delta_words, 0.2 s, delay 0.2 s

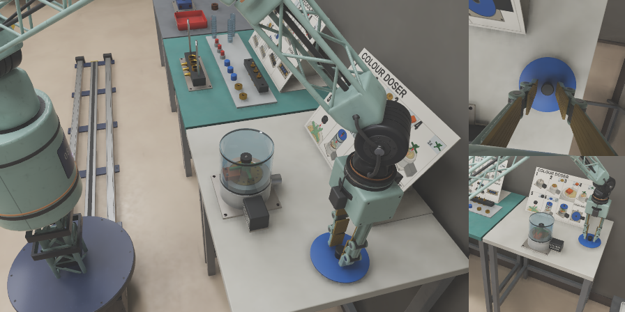R 252 744 499, 0 100 0, 26 0 -97, 43. Base. Camera 786, 1 68 73, 100 -1 0

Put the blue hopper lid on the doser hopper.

R down 3 tipaway 0 B500500500
